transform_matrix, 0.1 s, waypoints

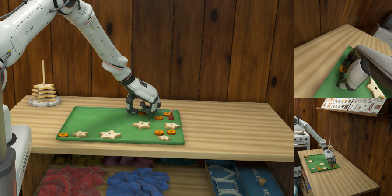R 642 -518 2, 27 2 -96, -3 -100 -3, 16, tips 24 40 155, 24 92 156, 9 62 105, -14 57 94, -30 55 85. Base. Camera -947 -254 573, 94 -17 -29, -17 -99 3
matrix: 0.961 -0.032 0.274 0.642 -0.040 -0.999 0.022 -0.518 0.273 -0.032 -0.962 0.002; gripper: 0.016; thumb: 0.024 0.040 0.155; index: 0.024 0.092 0.156; middle: 0.009 0.062 0.105; ring: -0.014 0.057 0.094; little: -0.030 0.055 0.085
base: 0.000 0.000 0.000

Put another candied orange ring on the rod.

matrix: 0.961 -0.031 0.276 0.642 -0.039 -0.999 0.026 -0.519 0.275 -0.036 -0.961 0.002; gripper: 0.014; thumb: 0.025 0.041 0.154; index: 0.025 0.090 0.155; middle: 0.009 0.062 0.100; ring: -0.014 0.057 0.090; little: -0.030 0.055 0.081
base: 0.001 0.000 0.000
